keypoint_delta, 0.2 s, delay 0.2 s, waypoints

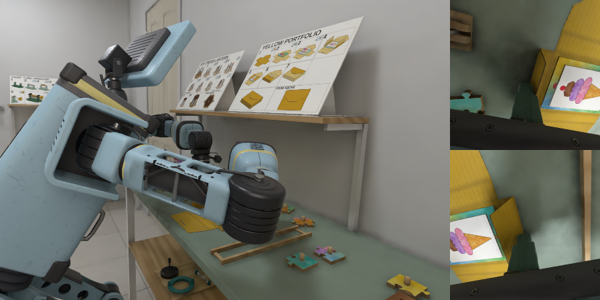R 50 329 772, -7 99 12, 52 14 -84, 0. L -72 324 973, 8 99 -13, 52 -15 -84, 0. Base. Camera 355, 0 15 99, 100 -3 0

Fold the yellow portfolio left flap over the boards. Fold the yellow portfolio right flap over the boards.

R491511517517506472517501472 L511516483484505525480499533 B501500500
